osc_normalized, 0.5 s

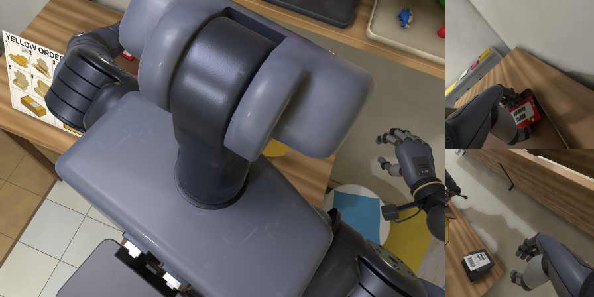R 450 -224 1109, 40 35 -85, 63 57 53, 30, tips 15 24 124, 21 69 125, 4 70 125, -12 70 122, -28 72 109. L 459 623 819, 0 3 -100, 14 -99 -3, 52, tips 15 -16 124, 21 -83 126, 4 -84 126, -12 -85 121, -28 -80 109. Base. Camera -58 -62 1812, 36 18 -91, 59 -80 8

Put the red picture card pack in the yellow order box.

[0.000, 0.000, 0.000, 0.000, 0.000, 0.000, 0.37, 0.000, 0.000, 0.000, 0.000, 0.000, 0.000, 0.000, 0.000, 0.000, 0.000, 0.000, 0.000, 0.000, 0.000, 0.000, 0.000, 0.003, 0.031, -0.021, -0.006, -0.001, 0.27, 0.007, -0.139, -0.026, 0.001, 0.068, -0.008, 0.000, 0.040, -0.009, 0.000, 0.018, 0.000, -0.002, 0.009, 0.000, 0.000, 0.000, 0.000]
